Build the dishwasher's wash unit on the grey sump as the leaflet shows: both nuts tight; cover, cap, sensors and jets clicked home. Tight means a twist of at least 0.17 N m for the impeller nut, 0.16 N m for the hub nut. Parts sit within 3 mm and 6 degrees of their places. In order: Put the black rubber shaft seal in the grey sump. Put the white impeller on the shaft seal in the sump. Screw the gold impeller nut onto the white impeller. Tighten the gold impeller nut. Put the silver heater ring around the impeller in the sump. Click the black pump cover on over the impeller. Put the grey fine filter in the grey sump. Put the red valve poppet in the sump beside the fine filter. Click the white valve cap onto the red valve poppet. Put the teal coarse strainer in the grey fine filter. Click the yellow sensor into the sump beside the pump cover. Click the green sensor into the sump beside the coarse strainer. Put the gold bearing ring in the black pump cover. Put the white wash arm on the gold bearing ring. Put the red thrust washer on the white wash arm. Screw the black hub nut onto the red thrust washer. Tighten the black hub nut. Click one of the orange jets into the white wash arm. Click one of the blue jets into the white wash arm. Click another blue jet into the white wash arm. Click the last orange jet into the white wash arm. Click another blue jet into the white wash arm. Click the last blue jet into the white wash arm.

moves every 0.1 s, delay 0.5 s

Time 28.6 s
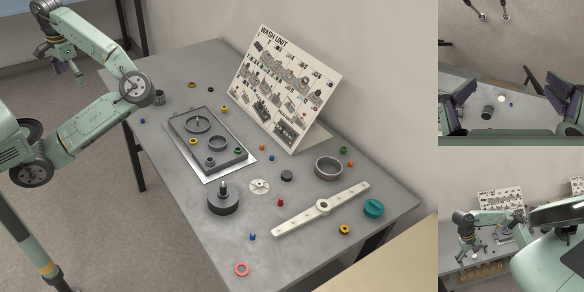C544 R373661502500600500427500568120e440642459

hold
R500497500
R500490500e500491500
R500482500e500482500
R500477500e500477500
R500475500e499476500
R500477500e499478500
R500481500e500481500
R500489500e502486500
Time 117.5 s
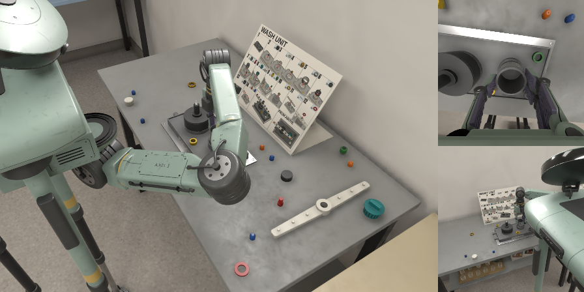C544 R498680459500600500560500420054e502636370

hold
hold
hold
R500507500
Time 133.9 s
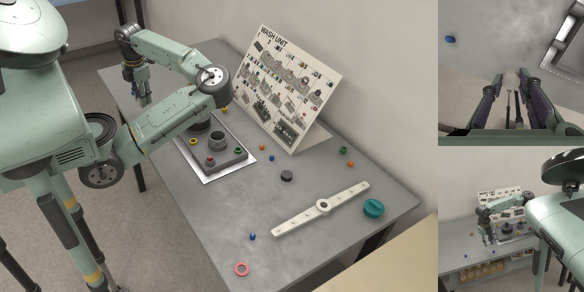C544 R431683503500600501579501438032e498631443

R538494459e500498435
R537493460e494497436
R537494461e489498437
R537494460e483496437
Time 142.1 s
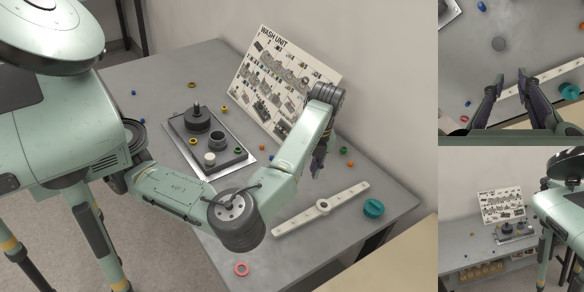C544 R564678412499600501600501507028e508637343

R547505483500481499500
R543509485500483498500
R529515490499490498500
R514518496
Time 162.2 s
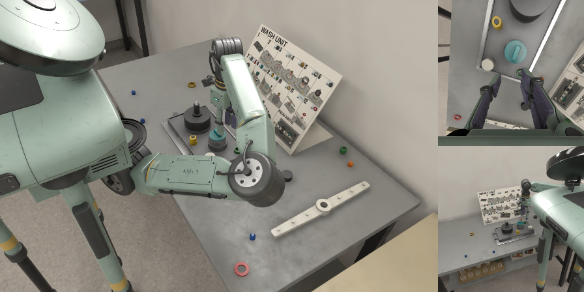C544 R507668448499600501564500577039e517630361

R554500500500489499500
R555501504500489499500
R554501508500488499500
R553501512499488499500
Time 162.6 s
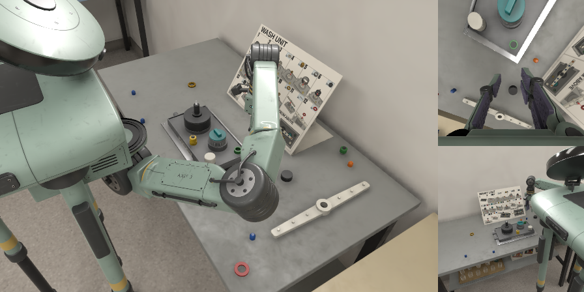C544 R530668441499600500549500587039e514630355

R553501515500488498500
R552501518500489498500
R552501519500489498500
R552501520500488498500
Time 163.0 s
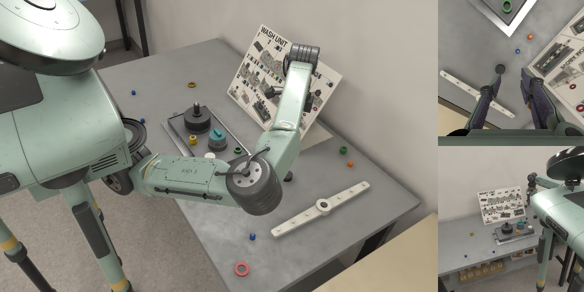C544 R554668440499600501533500594039e518631361

R548508518500489498500
R544519516500491498500
R534531513499493498500
R522542509
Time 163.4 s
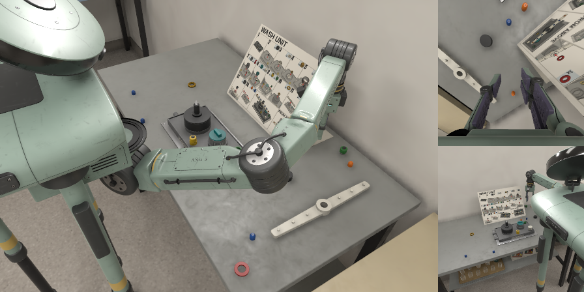C544 R577668446498600500516500599039e524633378

R510544505
R504536502
R501522501
R500510500
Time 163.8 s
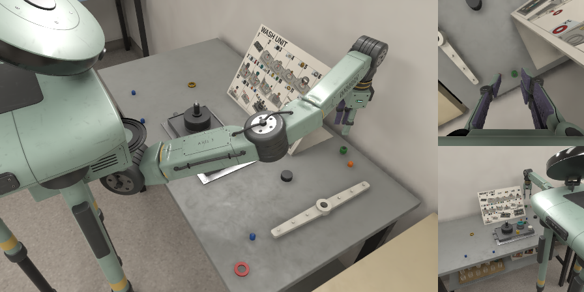C544 R597671453498600501500499600039e527635402

hold
hold
R500506501
R500513501
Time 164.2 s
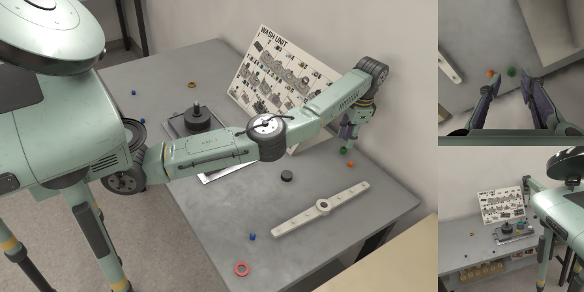C544 R603690455499600500497500600039e529644406

R500515500
R500513500
R500508500
R500504500
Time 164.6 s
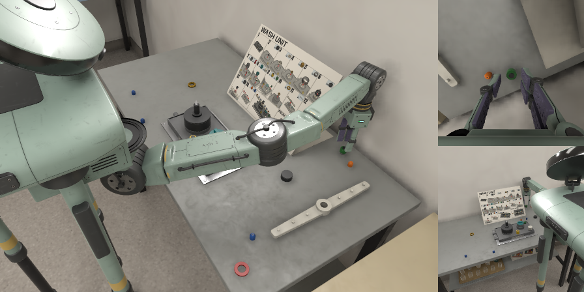C544 R603691456500600500497500600039e529644406

hold
hold
R500500500500500500475
hold
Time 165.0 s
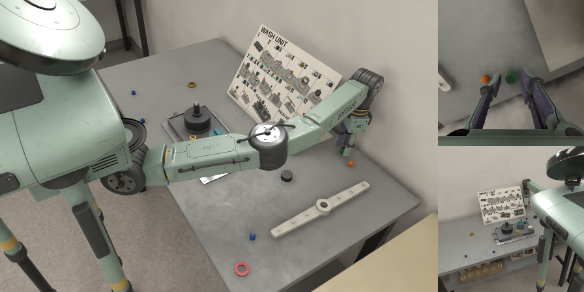C544 R603696456500600500497500600039e530647404

hold
hold
hold
hold
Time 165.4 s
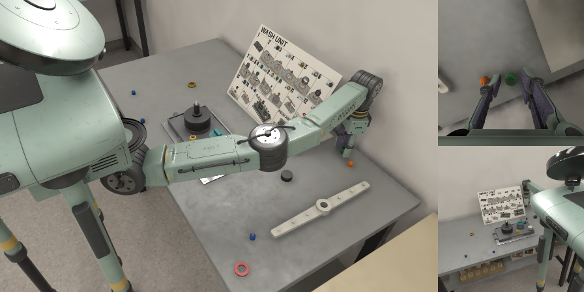C544 R603697456500600500497500600039e530647404

hold
hold
R500495500
R500487500
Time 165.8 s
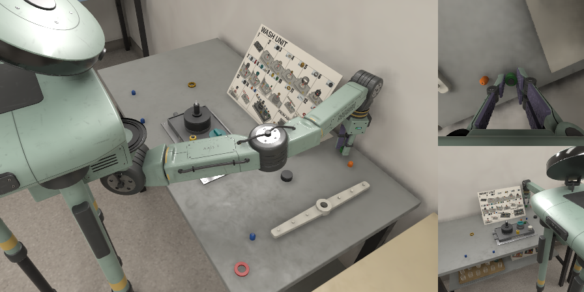C544 R603698456500600500497500600022e530647404

R499481500
R500480500
R500485500
R500493500
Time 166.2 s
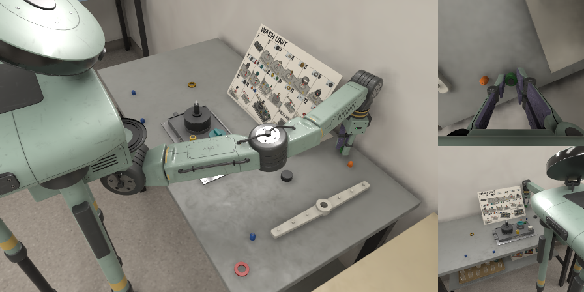C544 R603697456500600500497500600021e530647404

hold
hold
R495494498
R487488495
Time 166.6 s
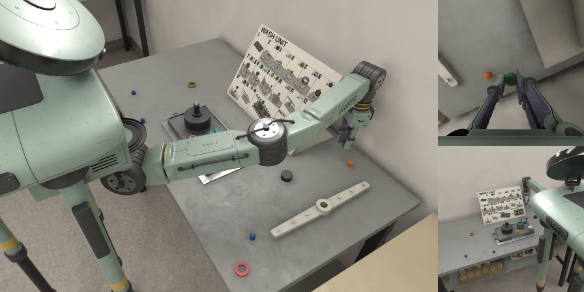C544 R603690456500600500497500600021e529644405

R474488489
R461492484
R453495480
R451495480
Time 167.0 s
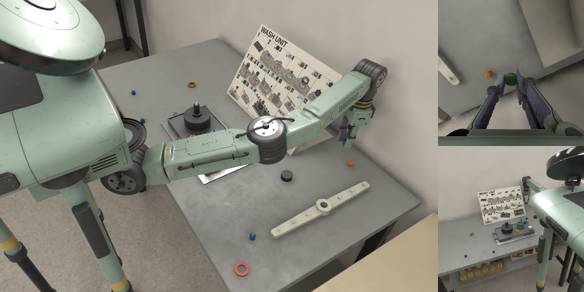C544 R603689456500600500497500600021e529643406

R451494482
R449494485e484486460
R448494489e483483466
R447494493e485488473
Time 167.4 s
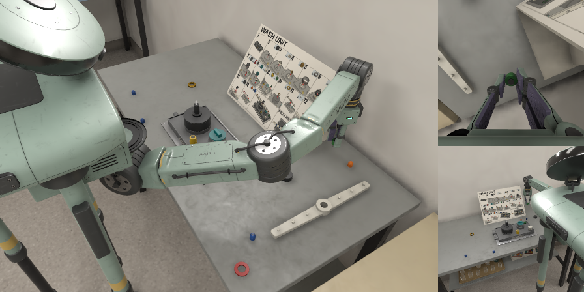C544 R590684450502600500497500600021e529641389

R447494498
R449494502
R448494507
R448494511
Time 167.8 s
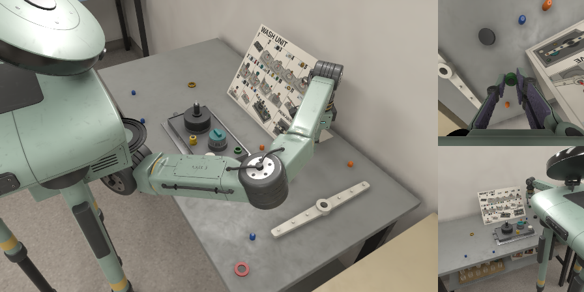C544 R568682443502600500497500600021e523637368

R448494513
R450496514
R454503513e505502507
R463511511
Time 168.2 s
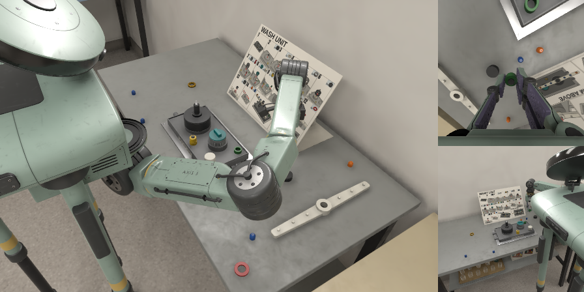C544 R545679443501600500497500600021e517633359

R477517508
R490519504501500501500
R497513501
R500506500
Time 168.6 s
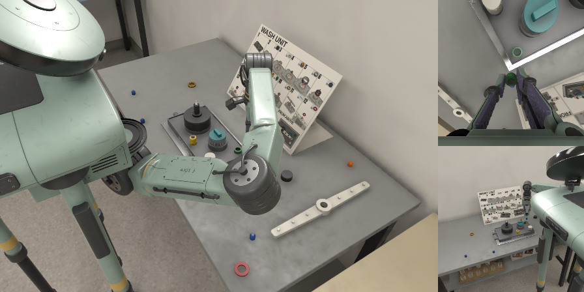C544 R523677448501600499497501600021e516629359

R500501500
hold
hold
R500502500
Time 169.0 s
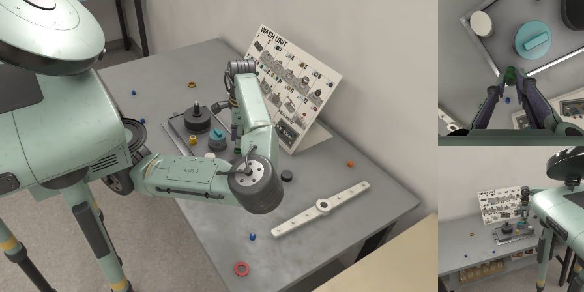C544 R514685451500600500497500600021e518632361

R500505500
R500507500
R500506500
R500503500
hold
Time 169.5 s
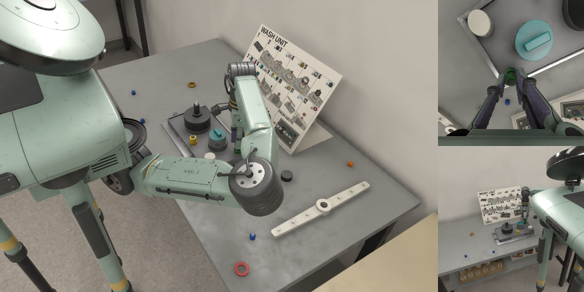C544 R514685451500600500497500600021e518633361

hold
R501502500
R501505500
R500506500
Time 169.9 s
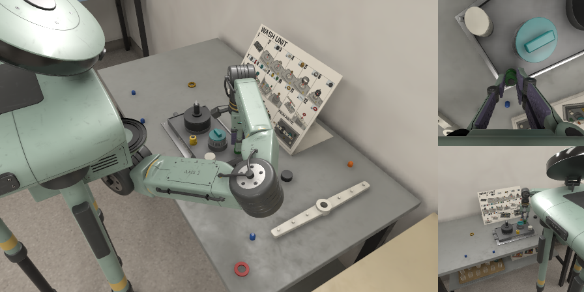C544 R514688451500600500497500600021e518634360

R500505500
hold
hold
R501501500
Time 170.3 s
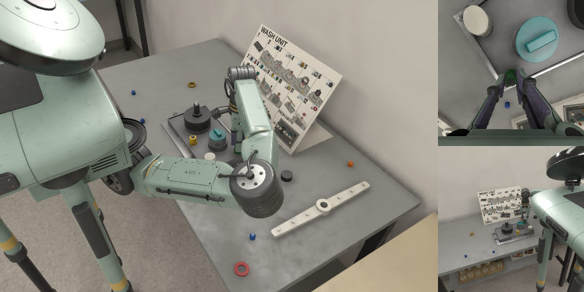C544 R514689451500600500497500600021e519634360

R501499500
hold
R501498500
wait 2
R501498500500500500515
R501498500500500500510
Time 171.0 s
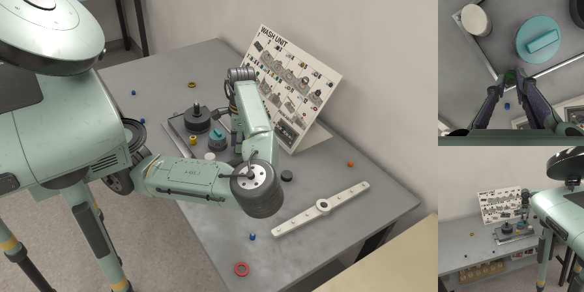C544 R514689451500600500497500600021e519635361

hold
hold
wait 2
R499495500
R499484500
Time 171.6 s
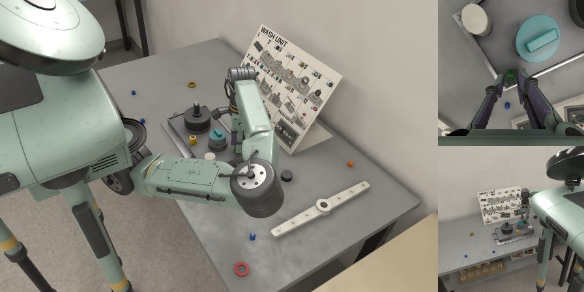C544 R515689451500600500497500600031e519634361

R499471504
R496461510
R491462522500500500519
R485472535
R481485545
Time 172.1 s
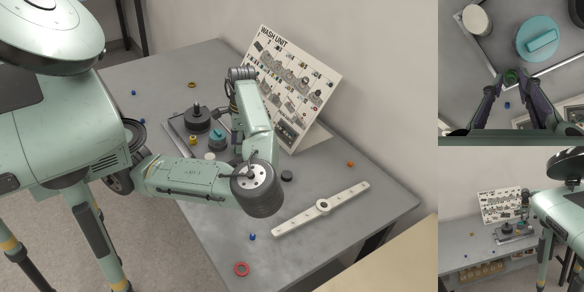C544 R514688451500600500497500600031e519634361

R480495549e511493553
R479499549e511503555
R479500550e507502555
R480501549
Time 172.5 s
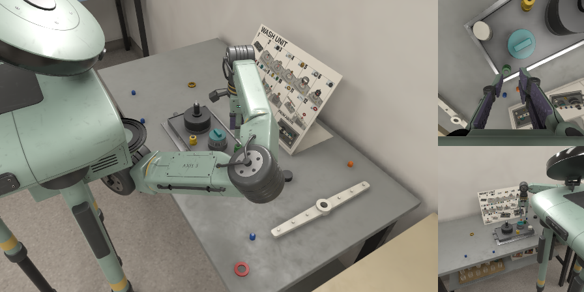C544 R513673455500600500497500600032e518627366

R479500550
R479500549
R479500550
R480501550e491511553
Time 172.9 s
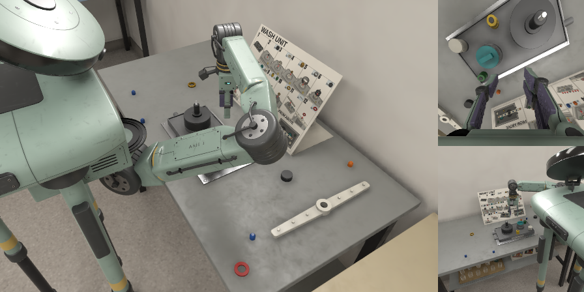C544 R504669476500600500497500600050e523623389

R480501549e489515552
R480501549
R480500549
R479501550
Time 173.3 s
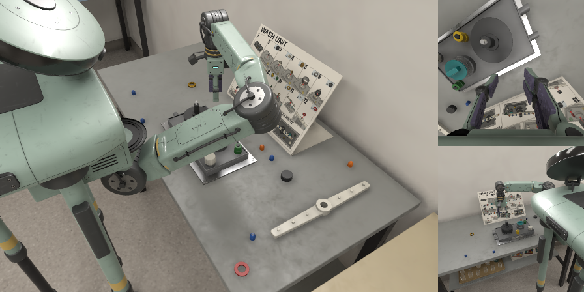C544 R495669498500600499497501600050e521621413

R480501549
R480502550
R481504549
R483513544
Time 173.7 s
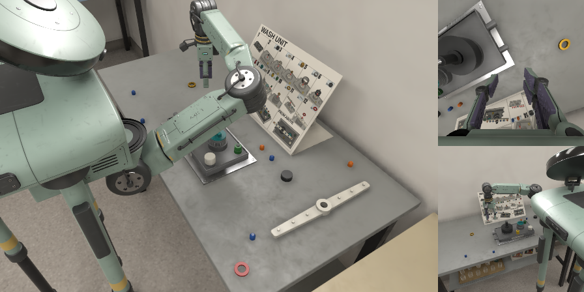C544 R486669519500600499497501600050e515624436

R485528538e472514528
R490541527e484516518
R496548514e499520508
R501545504
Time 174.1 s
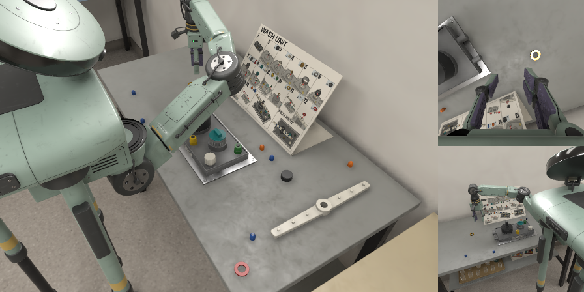C544 R477669541500600499497501600050e502626457

R502535500
R501520500
R500508500
hold
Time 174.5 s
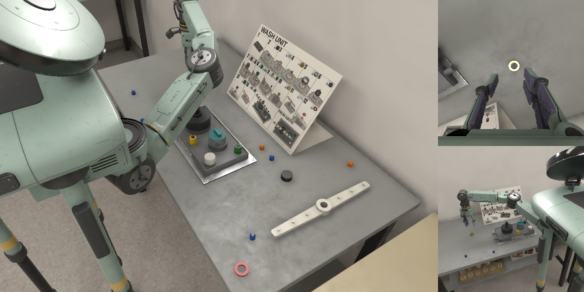C544 R470680557500600499497501600050e489632470

hold
R501508500
R501515500
R501513500
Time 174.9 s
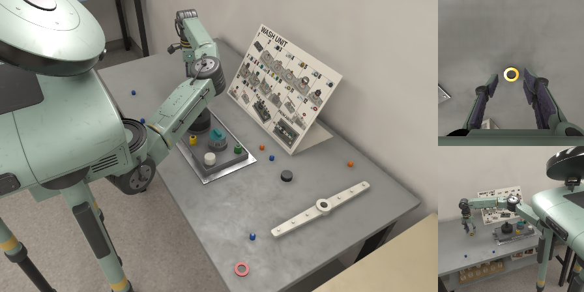C544 R470695558500600500497500600050e491639471

R500505500
hold
hold
R500500500500500500475
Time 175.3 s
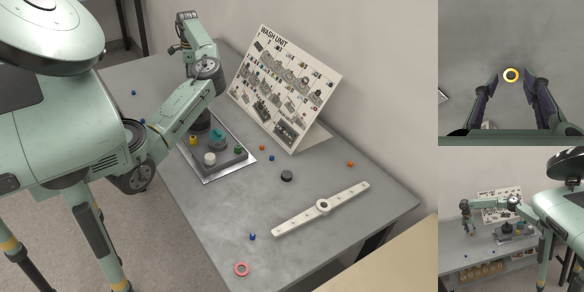C544 R470696558500600500497500600050e492639471

R500500500
hold
hold
hold
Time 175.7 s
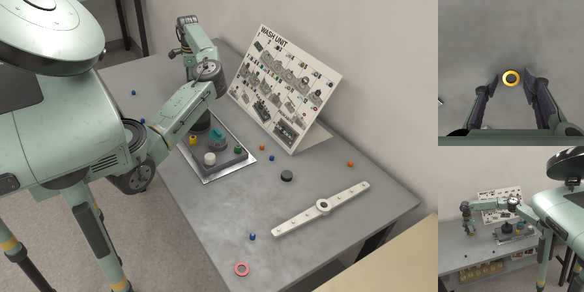C544 R470700558500600500497500600050e492641471

hold
hold
hold
R500499500
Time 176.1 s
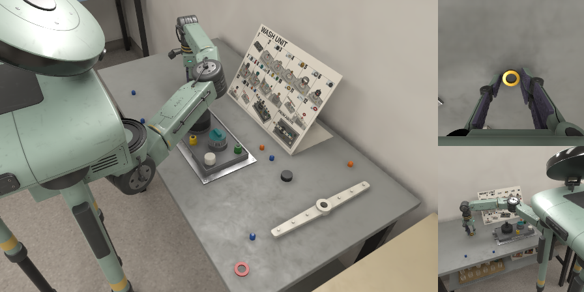C544 R470700558500600500497500600035e492641471

R500491500
R500483500
R500479500
R500482500
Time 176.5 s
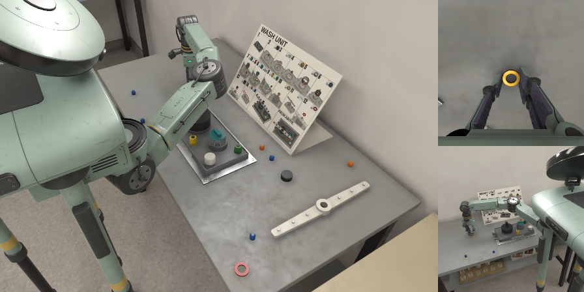C544 R470700558500600500497500600032e492641471

R500489500
hold
R500499500
hold
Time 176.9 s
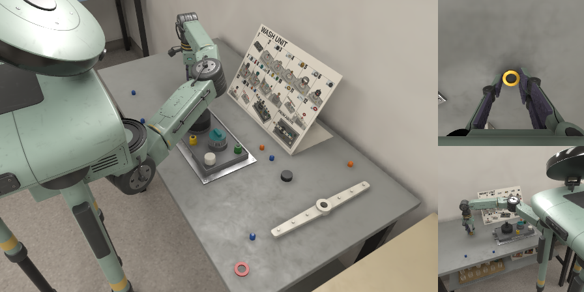C544 R470696558500600500497500600032e492639471

R500498499
R501492494
R502484487
R504479472
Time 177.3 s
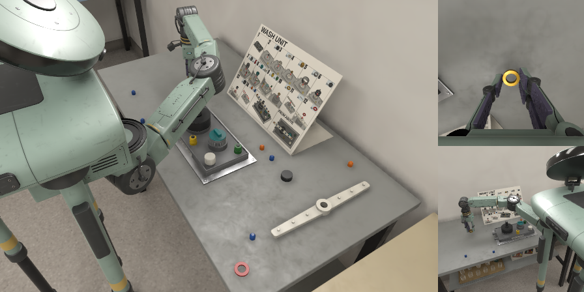C544 R470691558500600500497500600032e491637470

R505479459
R507478453
R507478451
R507477450
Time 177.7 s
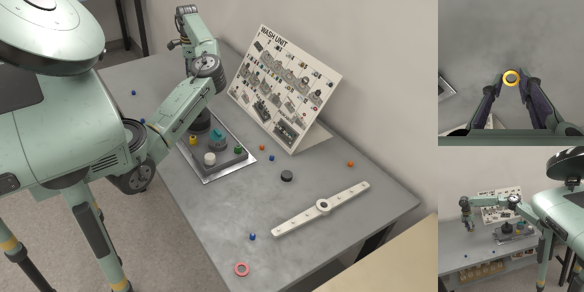C544 R470689557500600500497500600032e492636470

R507477450
R507477450
R506478451e518494462
R506478450e519502463
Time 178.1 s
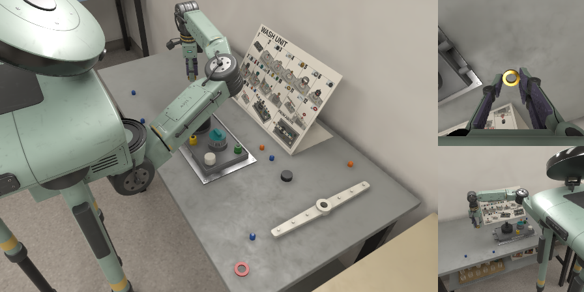C544 R473679539501600501497499600032e503629457

R507478450e516501462
R507478451
R507480452
R506494458
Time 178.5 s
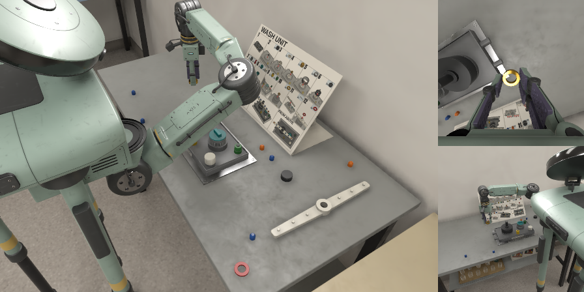C544 R476669517501600501497499600032e513622438

R504509467
R503518480
R501520492
R500515498
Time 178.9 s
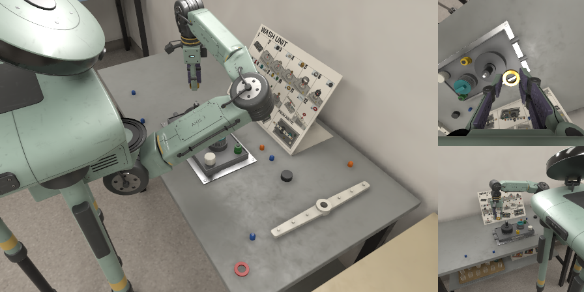C544 R478660496500600501497499600032e520621420

R500507500
hold
hold
R500502500
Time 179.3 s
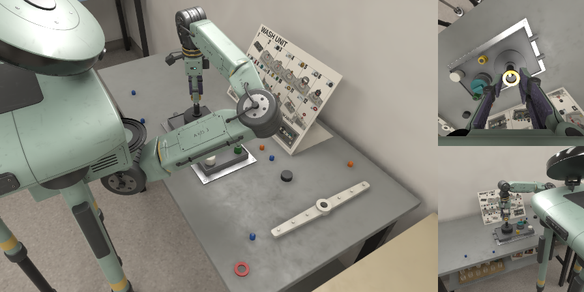C544 R480664483500600500497500600032e523623407

R500505500499500499500
R501506500
R500506500
R500504500
hold
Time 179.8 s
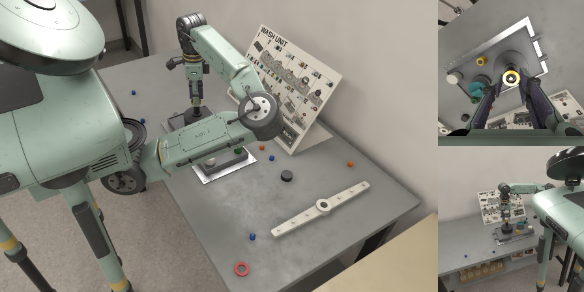C544 R480667483500600500497500600032e524626407

hold
R500507500
R500515500501500501500
R500518500
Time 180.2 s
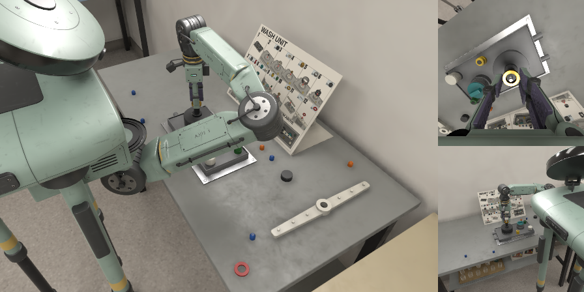C544 R480669483501600499497501600032e524626408

R500516500
R500510500
hold
hold
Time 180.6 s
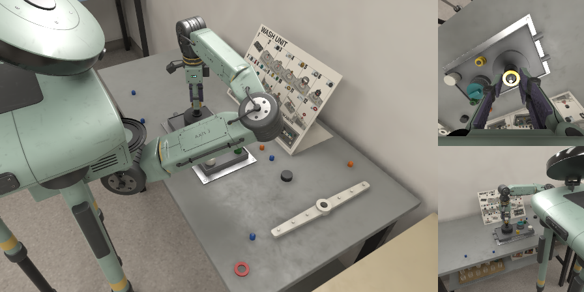C544 R480671483501600499497501600032e524627407

R500500500500500500514
R500500500500500500510
hold
hold
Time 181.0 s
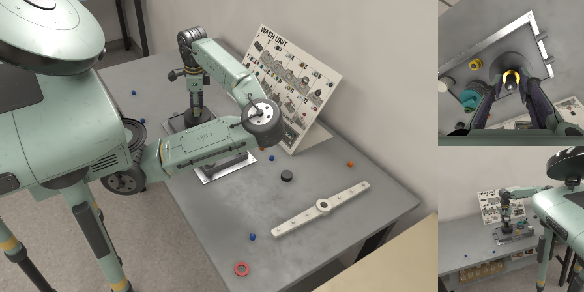C544 R480677483500600500497500600032e526630407

R500499500500501500500
R500490500500506500500
R500480500500511500500
R500472499500515500500
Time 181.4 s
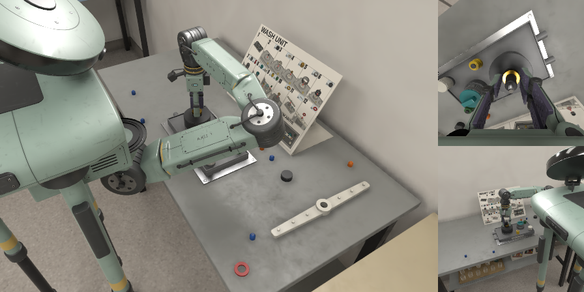C544 R480677483500600500497500600042e526630407

R502469498500517500500
R507469494500518500500
R511471490500518500518
R516478486500518500500
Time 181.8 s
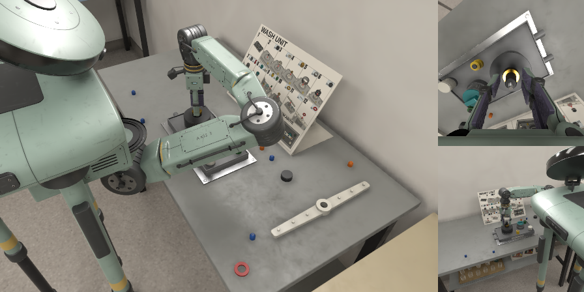C544 R480674483500600500503500600042e525629407

R521485482500518500500
R524492479500518500500
R524497478500518500500
R524499478500518500500
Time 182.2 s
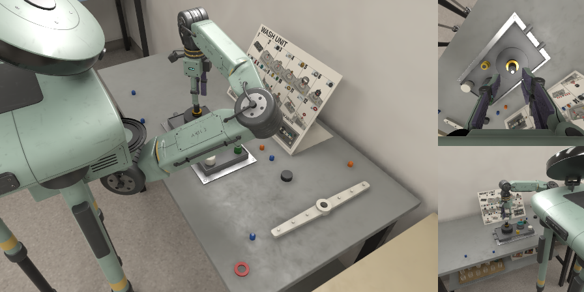C544 R482661481500600500529500596042e522620404

R525500478499518500500
R525500478499518500500
R525500477500518500500
R525500477500519500500e490498471
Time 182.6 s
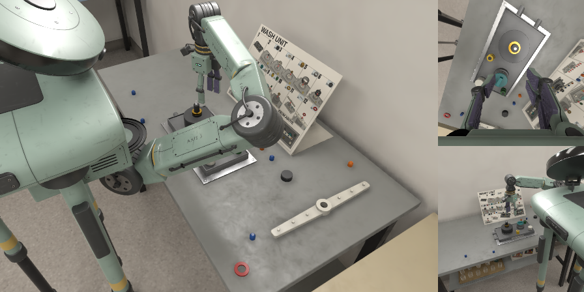C544 R491655473500600501554499584060e520617392

R524500478499518500500
R525500478499518500500
R525500478500518499500
R526500477500518499500
